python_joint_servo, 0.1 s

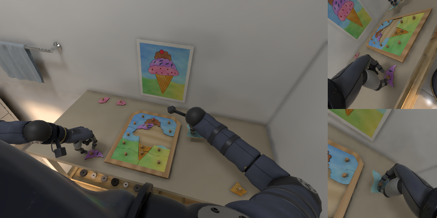R joints 44 41 -63 101 22 -75 70, 568 -208 67, 0 -1 -100, 97 -24 0, 0, tips 15 36 124, 16 58 126, 7 45 62, -10 43 56, -22 42 51. L joints 15 69 -56 130 23 -45 42, 365 214 47, 0 0 -100, -87 50 0, 9, tips 15 -30 125, 15 -64 125, 6 -44 74, -10 -40 66, -21 -40 59. Torso joints 757. Base. Camera 62 -170 656, 71 16 -68, 25 -97 4
right.servo_j([0.765, 0.717, -1.102, 1.758, 0.379, -1.316, 1.221])
right.gripper.move(0.000)
right.move_thumb(0.015, 0.036, 0.124)
right.move_index(0.016, 0.058, 0.126)
right.move_middle(0.007, 0.045, 0.062)
right.move_ring(-0.010, 0.043, 0.056)
right.move_little(-0.022, 0.042, 0.051)
left.servo_j([0.255, 1.200, -0.982, 2.273, 0.394, -0.789, 0.726])
left.gripper.move(0.009)
left.move_thumb(0.015, -0.030, 0.125)
left.move_index(0.015, -0.064, 0.125)
left.move_middle(0.006, -0.044, 0.074)
left.move_ring(-0.010, -0.040, 0.066)
left.move_little(-0.021, -0.040, 0.059)
torso.move(0.757)
base.move(0.000, 0.000, 0.000)

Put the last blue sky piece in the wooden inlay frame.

right.servo_j([0.769, 0.745, -1.118, 1.787, 0.428, -1.230, 1.105])
right.move_thumb(0.016, 0.046, 0.122)
right.move_index(0.018, 0.050, 0.122)
right.move_ring(-0.010, 0.042, 0.056)
right.move_little(-0.021, 0.042, 0.051)
left.move_little(-0.022, -0.040, 0.059)
